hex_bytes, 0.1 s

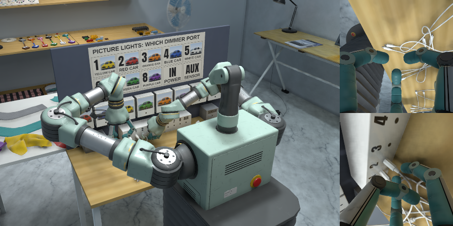R -113 886 1432, -49 77 40, 21 56 -80, 26, tips 0 28 103, 14 9 147, -15 9 146. L -205 737 1163, 0 100 -1, -65 0 76, 28, tips 0 22 132, 19 -11 133, -19 -10 132. Base. Camera 924, 0 47 88, 100 0 0

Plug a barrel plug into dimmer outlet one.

800800800800800800D02800800800800800800800800800800800800800800800CD3800800800800800800800800800800800800
